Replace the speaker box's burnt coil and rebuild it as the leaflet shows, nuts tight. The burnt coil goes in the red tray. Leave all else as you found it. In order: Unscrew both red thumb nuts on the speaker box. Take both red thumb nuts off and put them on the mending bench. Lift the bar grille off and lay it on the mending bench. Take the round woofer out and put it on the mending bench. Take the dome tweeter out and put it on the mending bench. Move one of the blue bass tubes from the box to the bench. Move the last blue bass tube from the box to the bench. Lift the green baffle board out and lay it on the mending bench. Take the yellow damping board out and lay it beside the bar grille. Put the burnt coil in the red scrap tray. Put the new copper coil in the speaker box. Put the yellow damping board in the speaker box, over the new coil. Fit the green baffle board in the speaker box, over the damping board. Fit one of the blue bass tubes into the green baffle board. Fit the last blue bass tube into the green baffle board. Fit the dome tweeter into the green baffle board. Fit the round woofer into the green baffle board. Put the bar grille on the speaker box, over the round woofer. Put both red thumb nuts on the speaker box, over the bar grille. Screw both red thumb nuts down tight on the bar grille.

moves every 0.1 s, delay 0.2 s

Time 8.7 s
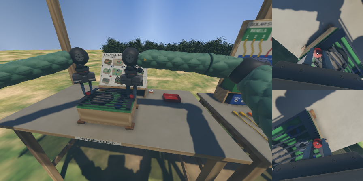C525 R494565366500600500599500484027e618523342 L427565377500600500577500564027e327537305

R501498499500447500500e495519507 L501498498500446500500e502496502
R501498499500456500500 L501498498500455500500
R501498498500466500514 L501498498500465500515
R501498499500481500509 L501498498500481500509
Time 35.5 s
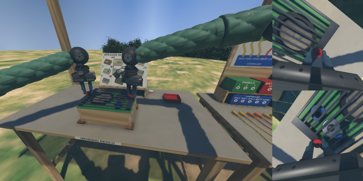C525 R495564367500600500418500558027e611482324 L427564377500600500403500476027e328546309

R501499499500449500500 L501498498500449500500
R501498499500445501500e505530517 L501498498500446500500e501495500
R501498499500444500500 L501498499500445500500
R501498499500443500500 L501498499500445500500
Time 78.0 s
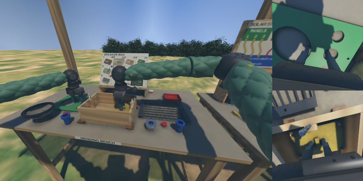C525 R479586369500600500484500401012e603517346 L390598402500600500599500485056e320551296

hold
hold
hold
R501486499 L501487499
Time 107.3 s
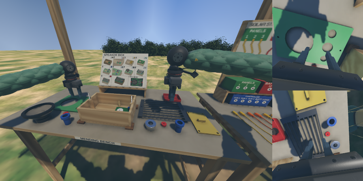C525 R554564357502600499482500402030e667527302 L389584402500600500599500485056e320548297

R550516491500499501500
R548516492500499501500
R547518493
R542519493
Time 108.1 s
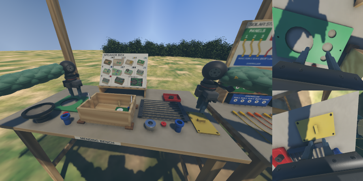C525 R592580352500600500484500401030e687544270 L389584402500600500599500485056e320548298

R504502499
hold
hold
R500498498
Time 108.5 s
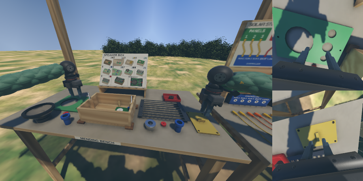C525 R596583351500600500484500401030e688545267 L389584402500600500599500485056e320548298

hold
hold
R500498499
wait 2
R500499498
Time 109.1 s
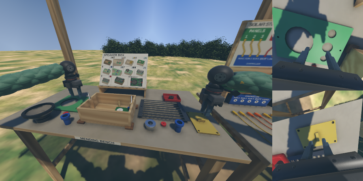C525 R596583351500600500484500401030e688545267 L389584402500600500599500485056e320548298

hold
R500505499
R500517500
R500525500
R500526499
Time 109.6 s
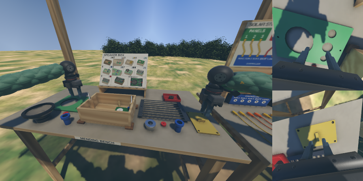C525 R595584351500600500484500401030e689546267 L389584402500600500599500485056e320548298

R500520499
R500514499
R500508499
hold
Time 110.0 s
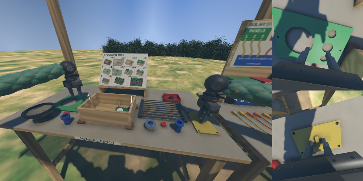C525 R595595351500600500484500401030e689549267 L389584402500600500599500485056e320548298

hold
R500499499500500500470
hold
hold
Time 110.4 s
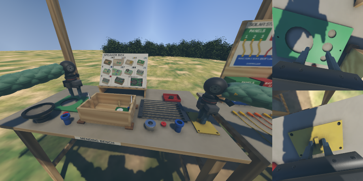C525 R595596351500600500484500401030e689550267 L389584402500600500599500485056e320548298

hold
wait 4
R501499500
hold
hold
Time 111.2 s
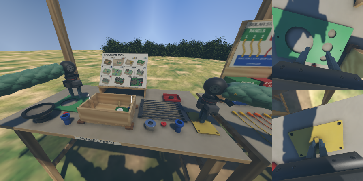C525 R595596351500600500484500401011e689550267 L389584402500600500599500485056e320548298

hold
R500485499
R498470499e497490507
R488460501e493483516
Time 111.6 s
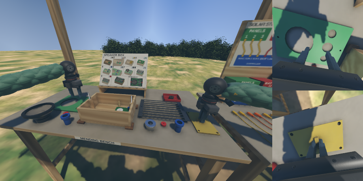C525 R595594351500600500484500401011e689549267 L389584402500600500599500485056e320548298

R477457502e488479526
R466462504
R459469506
R454475506
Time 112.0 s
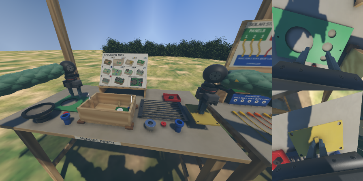C525 R586578353500600500484500401011e685541276 L389583403500600500599500485056e320548298

R451478506e473479545
R452482506e471479543
R451484506e469482543
R450485506e466483543
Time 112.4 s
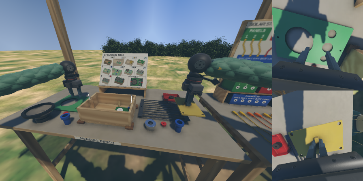C525 R566569356500600500484500401011e674532293 L389584402500600500599500485056e320548298

R450484506e464483541
R451484506e464484538
R451484506e460484538
R451484506e459485536
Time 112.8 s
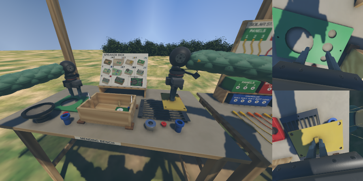C525 R544562359500600500484500401011e659523310 L389584402500600500599500485056e320548297

R450484506e457485534
R451484506e455486532
R451483506e455486530
R452484506e455487527
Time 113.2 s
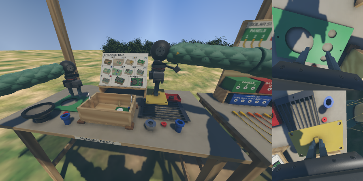C525 R522556362500600500484500401011e642515324 L389584402500600500599500485056e321548297

R452485506e454489525
R451487506e452490524
R450489506e450491523
R451495506e452495521
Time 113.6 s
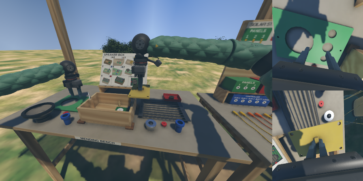C525 R501550366500600500484500401011e622508334 L389584402500600500599500485056e321548297

R453504505
R465521504
R480537502
R492547501
